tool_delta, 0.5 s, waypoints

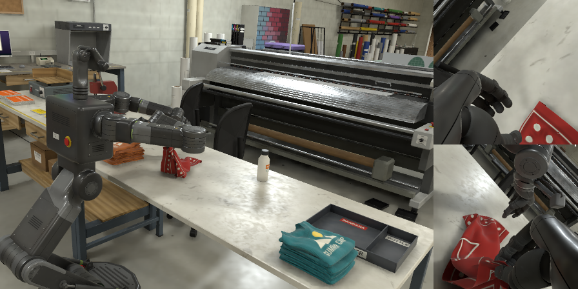R -203 616 1819, 7 98 21, 33 -22 92, 0, tips 14 37 125, 21 51 126, 3 51 126, -13 47 122, -28 49 109. L -84 699 2050, 2 100 1, -85 3 -53, 34, tips 15 -22 124, 21 -71 126, 4 -72 125, -12 -72 122, -28 -74 109. Base. Camera 778, 2 31 95, 100 -6 0

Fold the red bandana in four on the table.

R500500499500500500500t505532485i498482492m502491494r500500500l500501500 L527485527497500496499t500500500i500499500m500500500r500500500l500500500 B500500500
